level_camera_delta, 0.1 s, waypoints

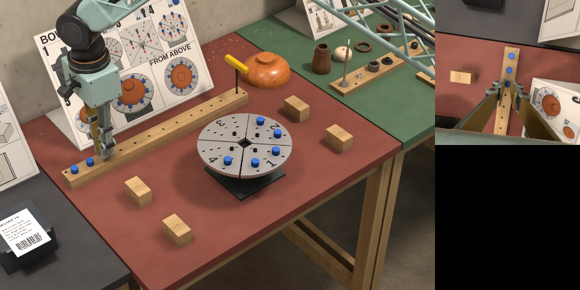R -301 1127 1307, 0 100 0, -61 0 79, 17. Camera 1192, -2 65 76, 100 3 0

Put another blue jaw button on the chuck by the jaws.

R556463488501499501494
